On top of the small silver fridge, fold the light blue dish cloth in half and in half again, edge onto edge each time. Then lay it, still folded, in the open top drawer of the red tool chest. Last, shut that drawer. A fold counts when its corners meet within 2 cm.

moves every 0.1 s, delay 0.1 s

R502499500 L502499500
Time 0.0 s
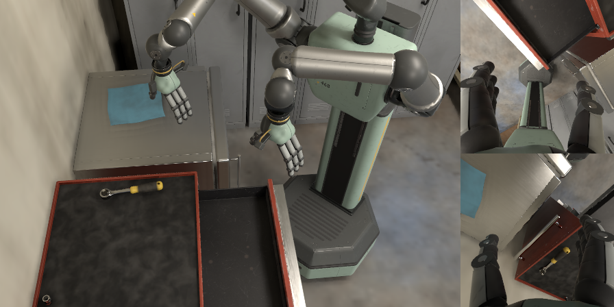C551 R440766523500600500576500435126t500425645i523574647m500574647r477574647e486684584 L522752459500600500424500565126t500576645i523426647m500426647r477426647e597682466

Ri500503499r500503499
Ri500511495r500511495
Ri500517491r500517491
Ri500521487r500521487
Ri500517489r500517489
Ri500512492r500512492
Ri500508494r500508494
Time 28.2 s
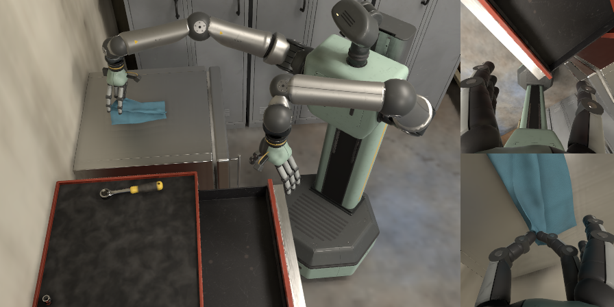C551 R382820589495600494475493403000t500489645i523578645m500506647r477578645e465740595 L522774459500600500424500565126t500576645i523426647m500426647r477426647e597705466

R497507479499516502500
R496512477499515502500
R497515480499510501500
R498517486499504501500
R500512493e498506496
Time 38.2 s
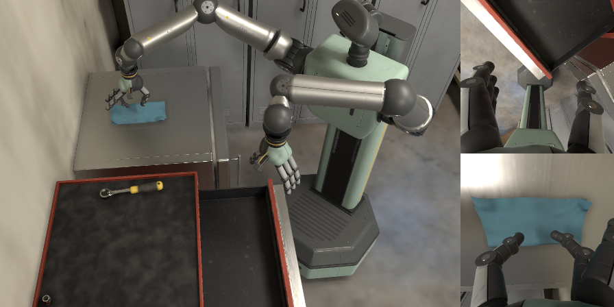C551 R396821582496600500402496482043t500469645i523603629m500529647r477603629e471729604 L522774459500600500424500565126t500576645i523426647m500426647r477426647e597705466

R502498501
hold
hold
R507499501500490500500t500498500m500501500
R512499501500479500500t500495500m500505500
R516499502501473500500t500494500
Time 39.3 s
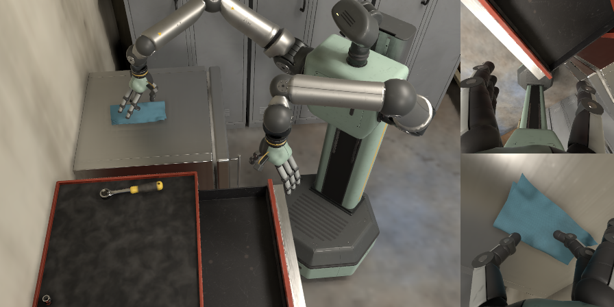C551 R408821584497600499442498419053t500464645i523603629m500534647r477603629e478721612 L522774459500600500424500565126t500576645i523426647m500426647r477426647e597705466

R518499502501468499500
R519499502501468500500
R519499502501467500500
R518499502501467499500
R518500501501469499500e508489495
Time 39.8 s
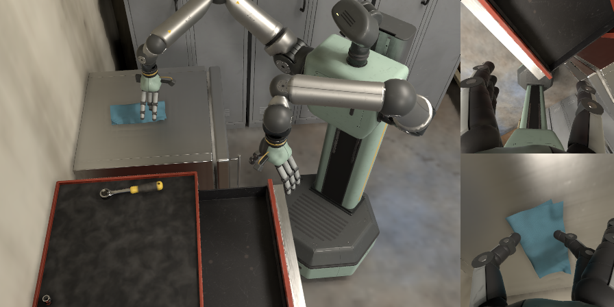C551 R416821585499600499494499400054t500463645i523603629m500535647r477603629e483716613 L522774459500600500424500565126t500576645i523426647m500426647r477426647e597705466

R517500501500471500500e508489495
R514505501500476500500
R509509501500484500500
R505507501500492499500
hold
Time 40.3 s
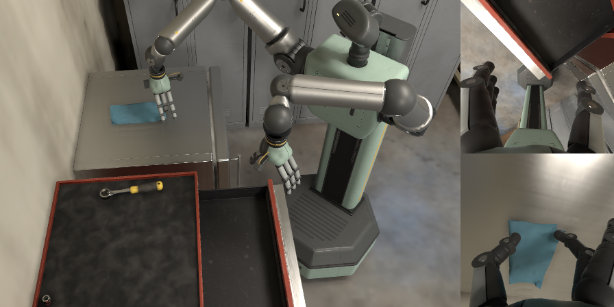C551 R423825585500600500538500407054t500463645i523603629m500535647r477603629e486711612 L522774459500600500424500565126t500576645i523426647m500426647r477426647e597705466

hold
R502498500
hold
hold
R501499500
R500499499
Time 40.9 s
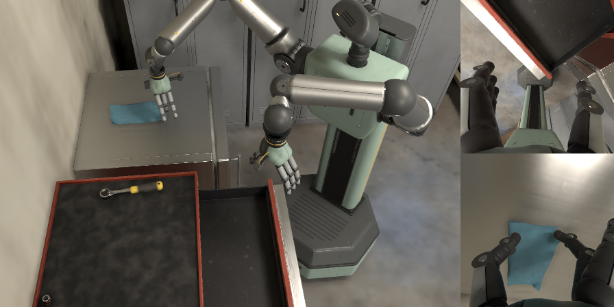C551 R423824585500600500538499407054t500463645i523603629m500535647r477603629e486711612 L522774459500600500424500565126t500576645i523426647m500426647r477426647e597705466

hold
hold
hold
R501503500
R501510500
R500511500499500500500
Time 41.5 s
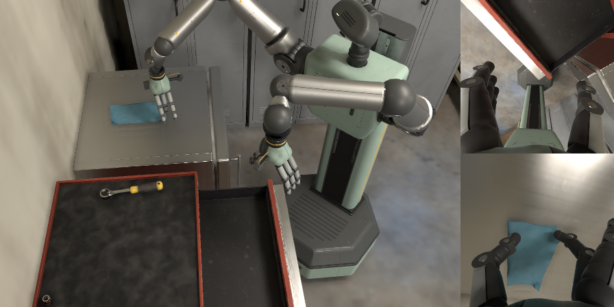C551 R423826585500600500538499407054t500463645i523603629m500535647r477603629e485713612 L522774459500600500424500565126t500576645i523426647m500426647r477426647e597705466

R500507500
hold
R502500500
R502500500
R502501500
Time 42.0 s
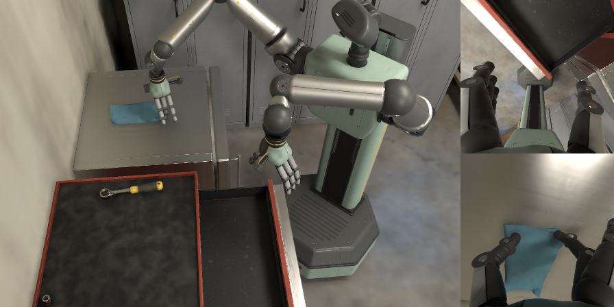C551 R422829585501600499538499407054t500463645i523603629m500535647r477603629e484714613 L522774459500600500424500565126t500576645i523426647m500426647r477426647e597705466

R501501500
R501501501
R501501501
R502500500
hold
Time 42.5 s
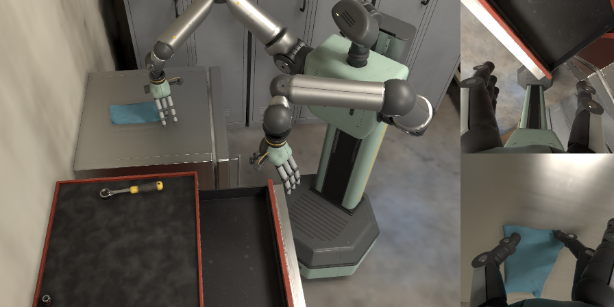C551 R422830585501600499538499407054t500463645i523603629m500535647r477603629e483715613 L522774459500600500424500565126t500576645i523426647m500426647r477426647e597705466

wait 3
R501500500
R501501500
R501501500
hold
hold
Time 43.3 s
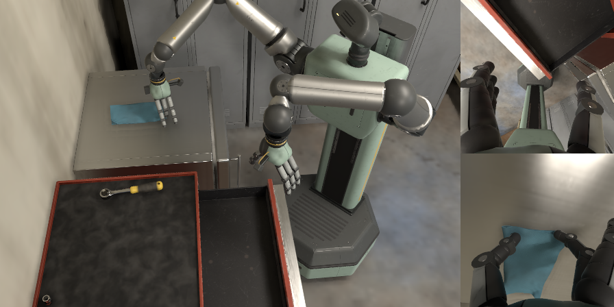C551 R422831585500600499538499407054t500463645i523603629m500535647r477603629e483715613 L522774459500600500424500565126t500576645i523426647m500426647r477426647e597705466

R501501500
R501501500500501500500
hold
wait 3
R502501500500500500500
R502501500502499501500
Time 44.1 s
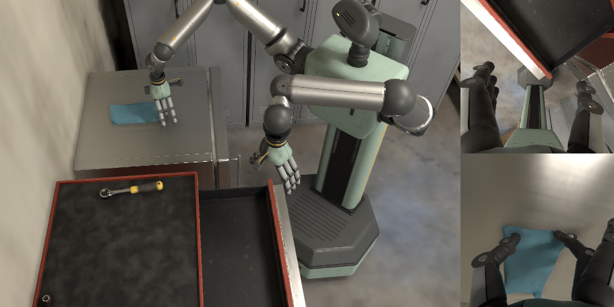C551 R422831585500600500537500407054t500463645i523603629m500535647r477603629e483715612 L522774459500600500424500565126t500576645i523426647m500426647r477426647e597705466

hold
R502501500
hold
hold
R502501502t500497500m500505501
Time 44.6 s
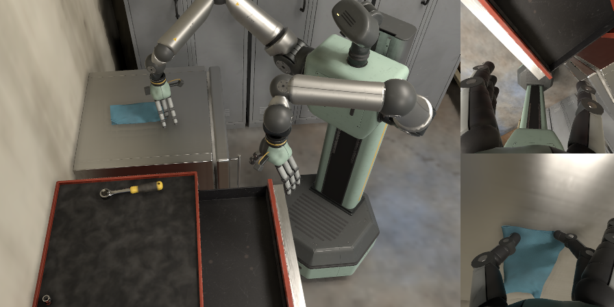C551 R422831585499600501537501407054t500463645i523603629m500534646r477603629e483715611 L522774459500600500424500565126t500576645i523426647m500426647r477426647e597705466

R502501503500502500500t500492500m500510501
R502501504499503500500t500490500m500512501
R502501504499503500500t500490500m500512500
R502501503500502500500t500492500m500511500
R502501503501502500500
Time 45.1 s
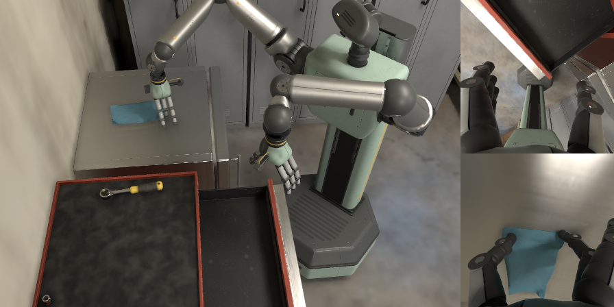C551 R422831586499600500534500406070t500455645i523603629m500543647r477603629e483715613 L522774459500600500424500565126t500576645i523426647m500426647r477426647e597705466

R501501503501502500500
Rt500502500i500499501m500497500r500499501
Rt500510499i500496504m500486499r500496504
Rt500516499i500494505m500477498r500494505
Rt500517498i500494505m500475496r500494505
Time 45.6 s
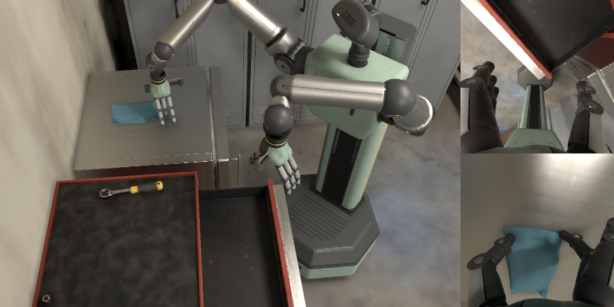C551 R422831587499600500532501405066t500456645i523601631m500540646r477601631e483715613 L522774459500600500424500565126t500576645i523426647m500426647r477426647e597705466

R502500500t500514499i500494505m500485498r500494505
Rt500510499i500494505r500494505
Rt500507500i500493505m500499501r500493505
Ri500496503m500501502r500496503
Rt500502501i500499500m500502502r500499500
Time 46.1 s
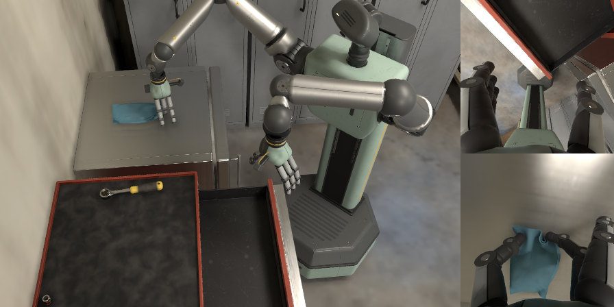C551 R422831587499600501532501405031t500472643i523591638m500521644r477591638e483715613 L522774459500600500424500565126t500576645i523426647m500426647r477426647e597705466

Rt500501501i500502499r500502499
Ri500503497r500503497
R502497500i500502498m500501501r500502498
R502491500i500503498r500503498
R501482500i500504497r500504497
R501474500i500504497r500504497
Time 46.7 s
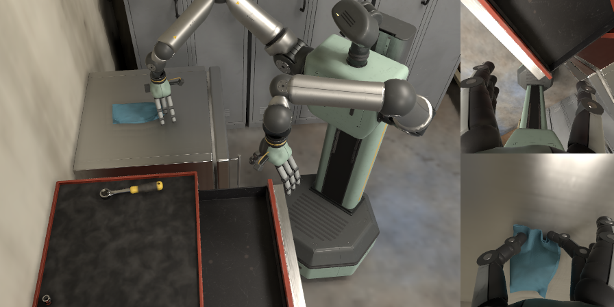C551 R422829587499600501532501405033t500473644i523595636m500524646r477595636e485714613 L522775459500600500424500565126t500576645i523426647m500426647r477426647e597705466

R502476501t500498500i500505495m500503500r500505495
R502487500t500495500i500509492m500506500r500509492
Rt500491500m500509500
Rt500489500i500508493m500511500r500508493
Rt500488500i500504496m500512500r500504496
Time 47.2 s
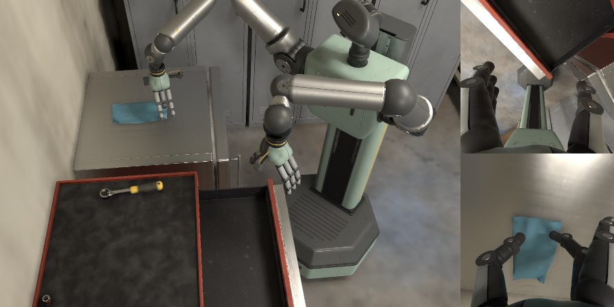C551 R423822587499600501532501405041t500470644i523599633m500529646r477599633e487711613 L522774459500600500424500565126t500576645i523426647m500426647r477426647e597705466

Rt500488500i500504497m500511500r500504497
hold
Rr500502498
Rt500501500i500501499m500499500
R494499500499505500500t500506500m500495500
